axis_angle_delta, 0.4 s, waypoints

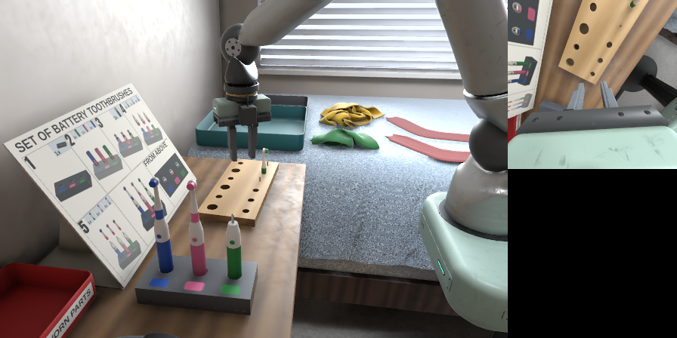R 533 -28 154, 0 1 -100, -87 -50 0, 31. Base. Camera 386 698 467, 15 -89 -43, -99 -16 -1

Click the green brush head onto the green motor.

position: -1.6 -11.1 -1.0; rotation: -0.01 -0.01 1.00 25.3
base: 0.0 0.0 0.0
